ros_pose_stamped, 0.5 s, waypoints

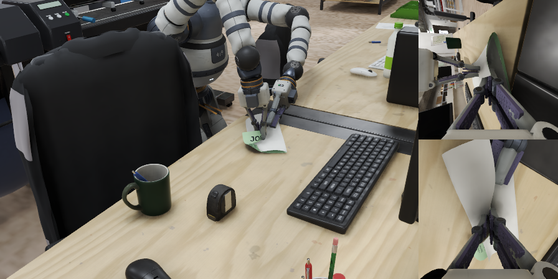R 434 -304 20, 16 6 -98, 92 35 17, 3. L 421 -220 17, 10 -89 -45, -5 44 -90, 0. Camera 982 -1301 594, -53 71 -46, 81 58 -4
right_pose: {position: {x: 0.4340, y: -0.3037, z: 0.0198}, orientation: {x: 0.563, y: 0.821, z: 0.071, w: 0.051}}
right_gripper: {position: 0.0031}
left_pose: {position: {x: 0.4208, y: -0.2202, z: 0.0168}, orientation: {x: -0.050, y: 0.849, z: -0.526, w: 0.029}}
left_gripper: {position: 0.0000}

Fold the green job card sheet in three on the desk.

right_pose: {position: {x: 0.4371, y: -0.3015, z: 0.0117}, orientation: {x: 0.567, y: 0.818, z: 0.077, w: 0.053}}
right_gripper: {position: 0.0003}
left_pose: {position: {x: 0.4319, y: -0.1997, z: 0.0451}, orientation: {x: -0.049, y: 0.850, z: -0.524, w: 0.025}}
